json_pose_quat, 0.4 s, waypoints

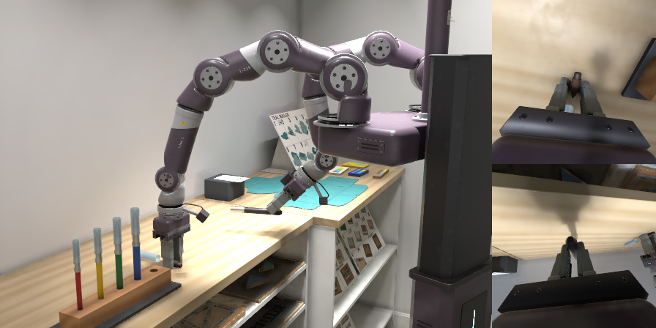R 394 93 942, 54 45 -71, -64 77 0, 16. L 374 465 873, 0 0 -100, -34 94 0, 27. Base. Camera -739 1174 1396, 74 -64 -20, -65 -76 0
{"right": {"position": [0.394, 0.093, 0.942], "rotation": [0.358, -0.316, 0.869, 0.131], "gripper": 0.016}, "left": {"position": [0.374, 0.465, 0.873], "rotation": [0.001, 0.170, -0.985, -0.001], "gripper": 0.027}, "base": [0.000, 0.000, 0.000]}

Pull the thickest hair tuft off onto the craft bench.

{"right": {"position": [0.394, 0.094, 0.943], "gripper": 0.000}, "left": {"position": [0.373, 0.465, 0.873], "rotation": [0.000, 0.170, -0.985, -0.001]}}
